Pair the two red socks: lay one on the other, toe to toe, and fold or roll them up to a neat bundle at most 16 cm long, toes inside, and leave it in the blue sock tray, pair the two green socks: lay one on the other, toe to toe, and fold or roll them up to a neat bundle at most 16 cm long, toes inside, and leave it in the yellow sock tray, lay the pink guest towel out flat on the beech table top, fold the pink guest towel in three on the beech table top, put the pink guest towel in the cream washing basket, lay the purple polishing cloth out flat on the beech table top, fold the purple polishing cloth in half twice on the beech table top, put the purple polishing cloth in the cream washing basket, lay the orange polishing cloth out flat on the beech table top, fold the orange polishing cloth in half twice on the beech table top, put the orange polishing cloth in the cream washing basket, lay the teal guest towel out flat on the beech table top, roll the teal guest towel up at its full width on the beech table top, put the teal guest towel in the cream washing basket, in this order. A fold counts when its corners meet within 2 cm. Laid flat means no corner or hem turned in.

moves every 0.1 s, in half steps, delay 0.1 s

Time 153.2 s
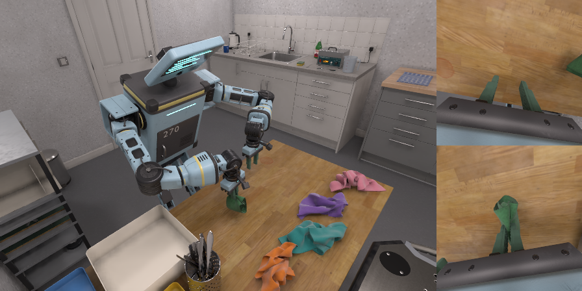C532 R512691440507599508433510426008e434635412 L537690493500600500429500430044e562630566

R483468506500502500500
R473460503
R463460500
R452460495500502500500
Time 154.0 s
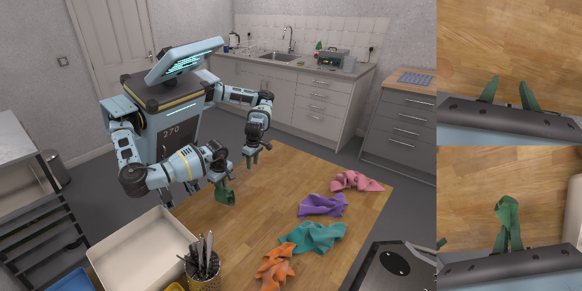C532 R499678440508599507432511428008e422630404 L537690493500600500429500430044e562630566

R423474474e420482475
R419480469500502500500
R417484468
R415490467502502501500
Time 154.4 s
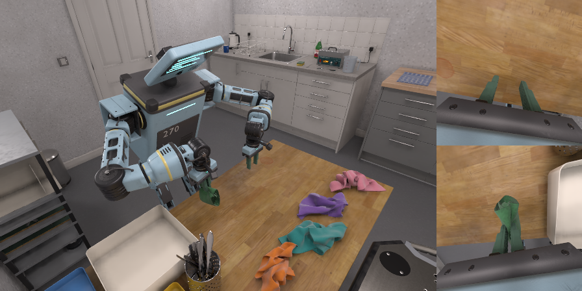C532 R480671434508599508431511428008e405627399 L537689493500600500429500430044e562629566

R416490465
R418494466
R424492468502502501500
R432494470
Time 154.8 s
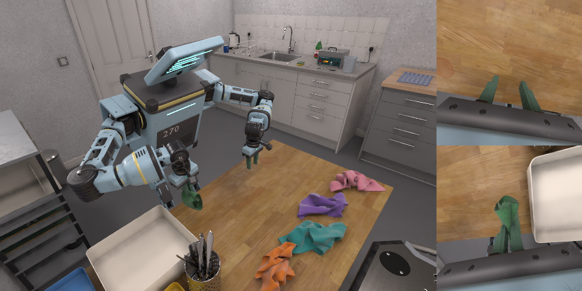C532 R464670428508599508431512429008e385625397 L537690493500600500429500430044e562629566

R435496472
R441498475500502500500
R446498473
R452498475
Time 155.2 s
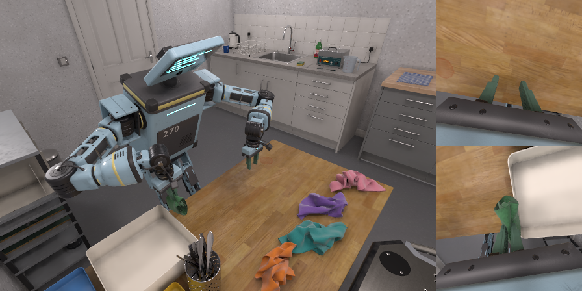C532 R448668421509599509430513430008e368622400 L537690493500600500429500430044e562629566

R461498480
R478500490
hold
R501500498500502500500
